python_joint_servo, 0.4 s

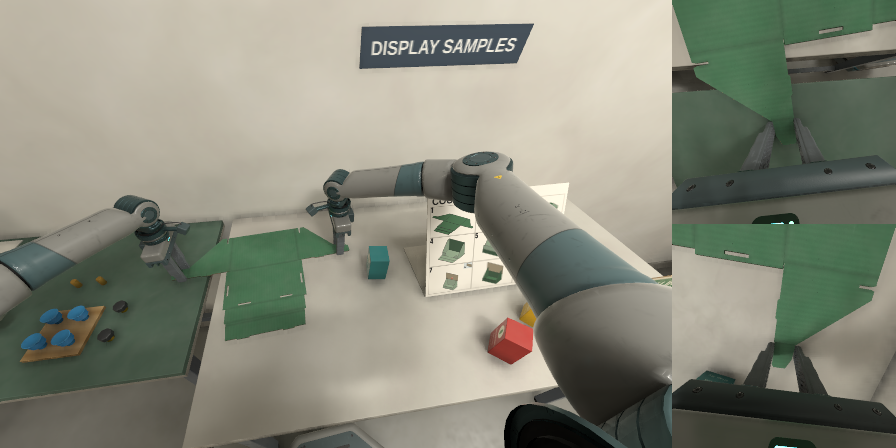R joints 81 22 -106 75 86 -69 -36, 686 -136 12, 0 0 -100, 100 2 0, 36. L joints 66 44 -80 75 75 -80 -58, 678 368 12, 0 0 -100, -100 -1 0, 37. Torso joints 804. Base. Head -11 45. Camera 136 -15 682, 69 -14 -71, -20 -98 0
right.servo_j([1.413, 0.388, -1.853, 1.306, 1.509, -1.201, -0.635])
right.gripper.move(0.036)
left.servo_j([1.158, 0.764, -1.389, 1.316, 1.308, -1.389, -1.013])
left.gripper.move(0.037)
torso.move(0.804)
base.move(0.000, 0.000, 0.000)
head.move(-0.200, 0.780)

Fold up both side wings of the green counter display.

right.servo_j([1.432, 0.378, -1.857, 1.315, 1.512, -1.235, -0.617])
right.gripper.move(0.030)
left.servo_j([1.172, 0.769, -1.392, 1.345, 1.297, -1.412, -0.987])
left.gripper.move(0.031)
head.move(-0.198, 0.779)
